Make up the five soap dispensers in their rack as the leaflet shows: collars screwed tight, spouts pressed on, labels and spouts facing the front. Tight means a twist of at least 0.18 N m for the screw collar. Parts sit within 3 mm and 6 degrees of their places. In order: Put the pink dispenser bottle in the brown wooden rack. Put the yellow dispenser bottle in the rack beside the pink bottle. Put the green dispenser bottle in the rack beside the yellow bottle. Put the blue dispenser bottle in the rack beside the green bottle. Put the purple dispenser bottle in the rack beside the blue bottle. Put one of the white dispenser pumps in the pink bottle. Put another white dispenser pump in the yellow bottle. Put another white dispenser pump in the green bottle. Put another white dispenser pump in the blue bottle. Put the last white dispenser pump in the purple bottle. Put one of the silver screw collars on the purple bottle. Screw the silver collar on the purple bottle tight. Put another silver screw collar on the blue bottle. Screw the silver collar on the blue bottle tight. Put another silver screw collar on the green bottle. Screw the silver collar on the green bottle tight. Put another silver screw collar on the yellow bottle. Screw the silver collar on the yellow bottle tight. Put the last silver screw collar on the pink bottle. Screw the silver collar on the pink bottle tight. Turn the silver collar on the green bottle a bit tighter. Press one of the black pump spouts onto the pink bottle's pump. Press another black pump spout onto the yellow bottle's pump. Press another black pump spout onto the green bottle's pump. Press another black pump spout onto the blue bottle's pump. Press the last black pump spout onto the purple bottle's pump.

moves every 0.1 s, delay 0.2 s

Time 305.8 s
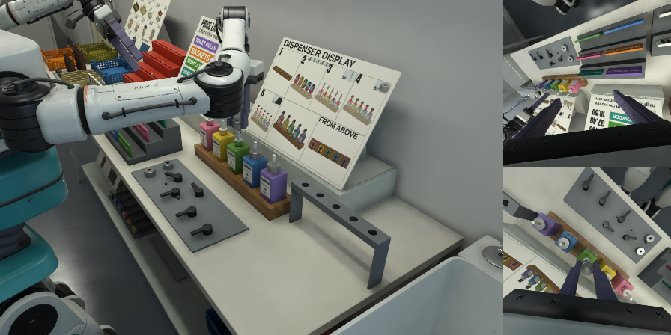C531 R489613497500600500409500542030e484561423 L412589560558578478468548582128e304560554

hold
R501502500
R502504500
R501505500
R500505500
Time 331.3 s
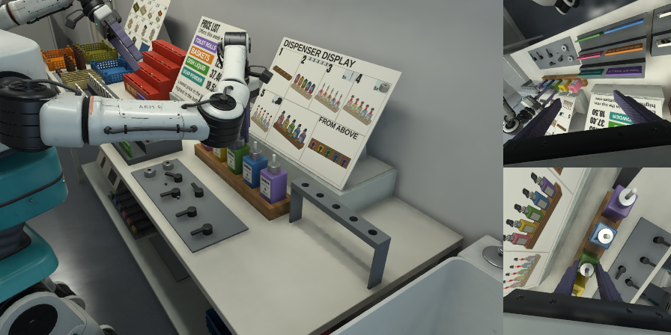C531 R489626497501600499456500410041e483575423 L412589560558578478468548582128e304560554

R500500500500448500500
R500500500500448500500
R501500500500448500500
R500500500500447500500
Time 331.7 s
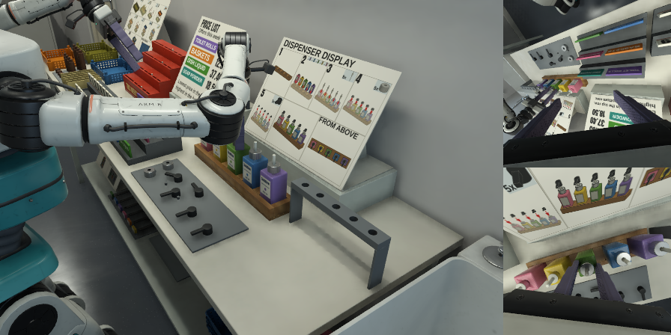C531 R489626496501600500534499406041e484573423 L412589560558578478468548582128e304560554

R500500500500447500500
R500500500500448500500
R500500500500448500500
R500500500500448500500
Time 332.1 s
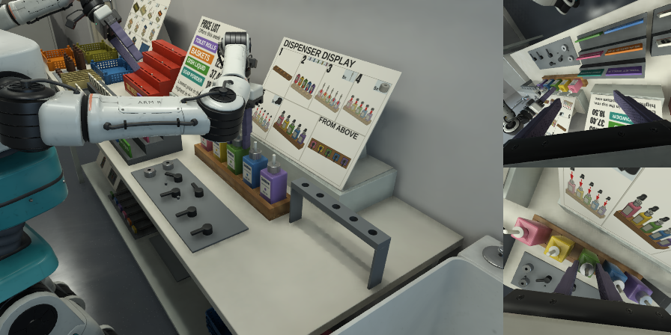C531 R490626496501600500595499469041e484572423 L412589560558578478468548582128e304560554

R500500500500448500500
R500500500500448500500
R500500500500448500500
R500500500500448500500
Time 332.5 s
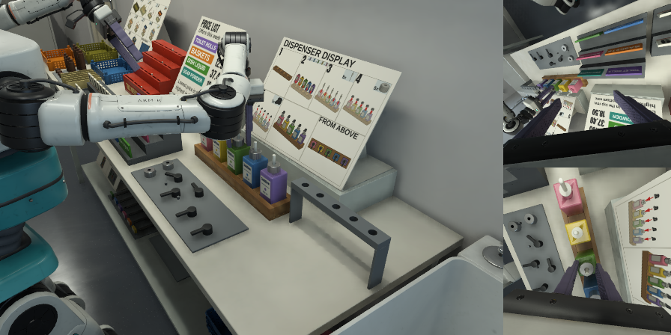C531 R490626496501600501588499547041e484571422 L412589560558578478468548582128e304560554

R500500500500448500500
R500500500500448500500
R500500500500447500500
R500500500500447500500
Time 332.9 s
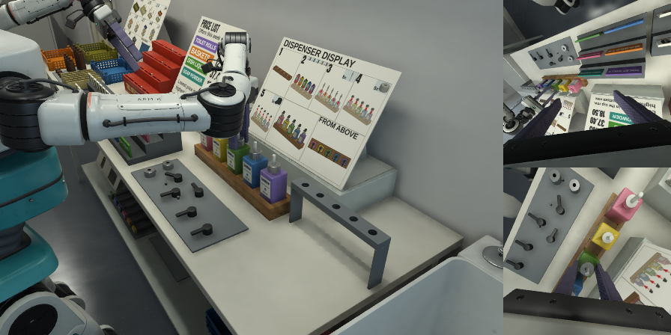C531 R490626497500600501537499593041e484570422 L412589560558578478468548582128e304560554

R500500500500448500500
R500500500500448500500
R501500500500449500500
R501500500500466500500
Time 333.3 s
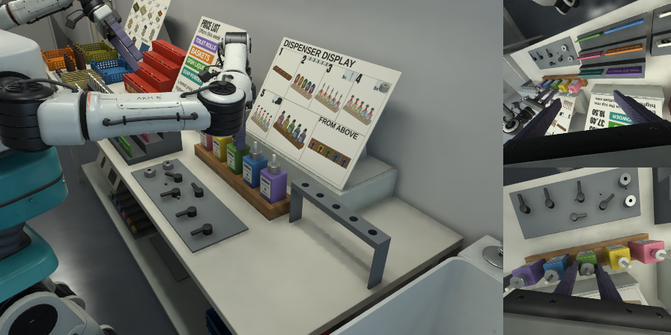C531 R490626497499600501458499591041e485569422 L412589560558578478468548582128e304560554

R500500500500487499500
hold
R500500500500501500496
hold
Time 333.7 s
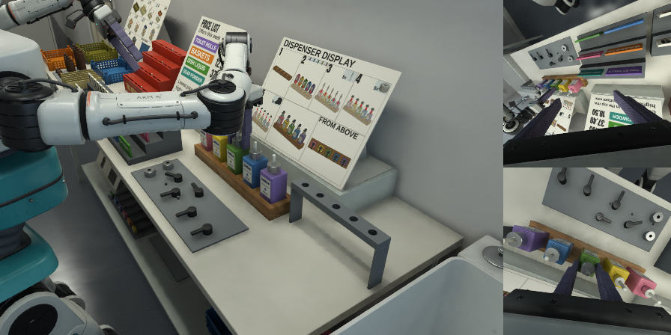C531 R490626497500600501425499566041e485569422 L412589560558578478468548582128e304560554

hold
hold
R500500500500500500496
hold
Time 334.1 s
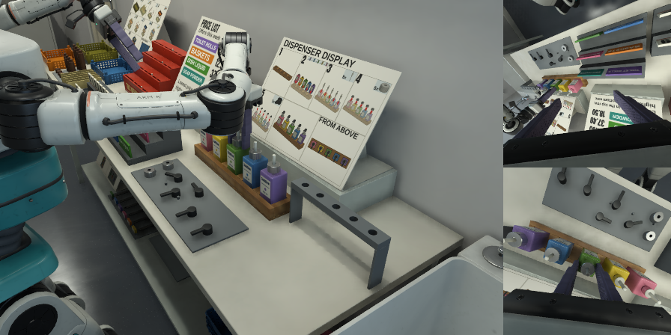C531 R490626497499600501426499567037e485569422 L412589560558578478468548582128e304560554

R500500500500500500496
hold
R500500500500500500496
hold
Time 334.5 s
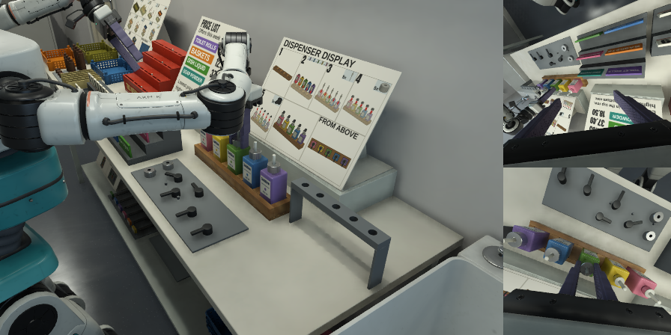C531 R490626497499600501426499567030e485569422 L412589560558578478468548582128e304560554

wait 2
R500500500500503500500
R500501500500511500500
R500501500500518500500
R500501500500520500500
R500501500500520500500
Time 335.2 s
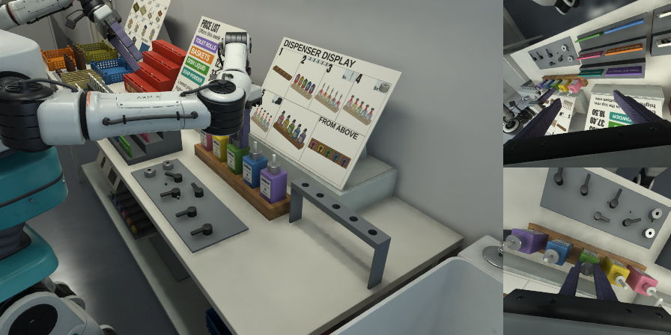C531 R490626497499600501434499575030e485569422 L412589560558578478468548582128e304560554

R500501499500520500500
R500501499500518501500
R500501500500513501500
R500501500500509500500
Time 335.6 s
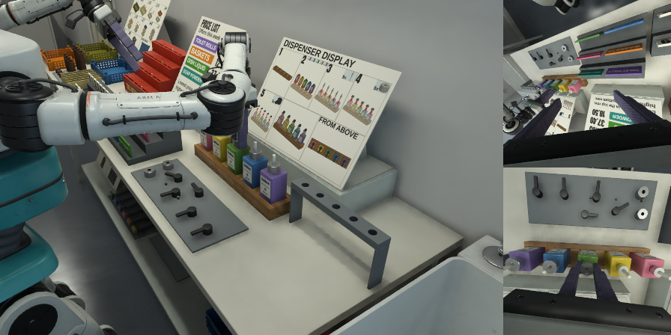C531 R490626497500600501462499593030e485569422 L412589560558578478468548582128e304560554

R500501500500507500500
R500501500500506500500
R500501500500506500500
R500501500500509500500
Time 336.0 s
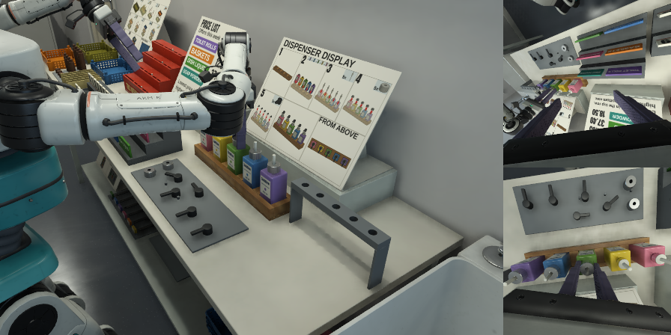C531 R490626497500600501473499596030e484569422 L412589560558578478468548582128e304560554

R500501500500515500500
R500501500500516500500
R500500500500512500500
R500500500500509500500
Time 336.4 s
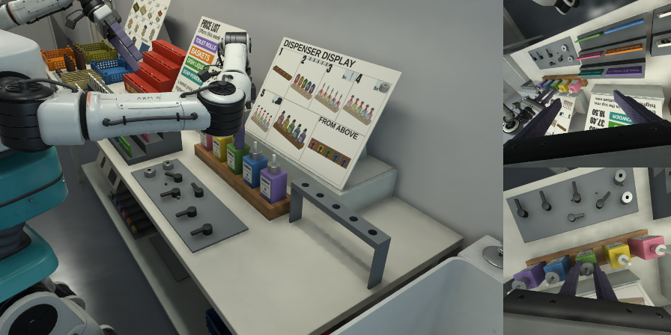C531 R490626497500600501490499600030e484570422 L412589560558578478468548582128e304560554

R500501500500507500500
R500501500500506500500
R500501500500507500506
R500501500500509500500
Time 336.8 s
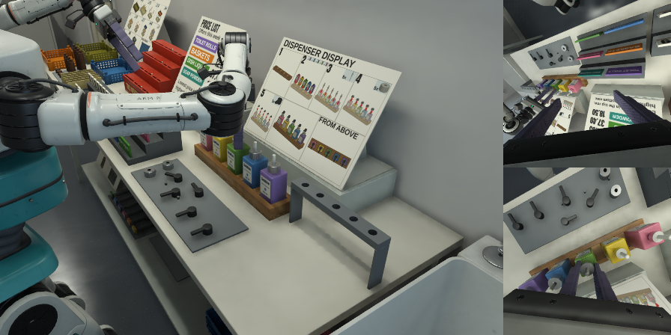C531 R490626497500600501503499600030e484570422 L412589560558578478468548582128e304560554

R500501500500514500500
R500501500500519500500
R500501500500520500500
R500500500500520500500
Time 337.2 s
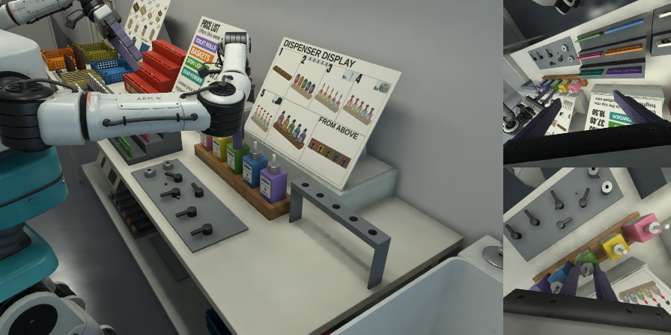C531 R490626497500600501522499598029e484570422 L412589560558578478468548582128e304560554

R500501500500520500500
R500501500501518500500
R501501500500513500500
R501501501500508500500
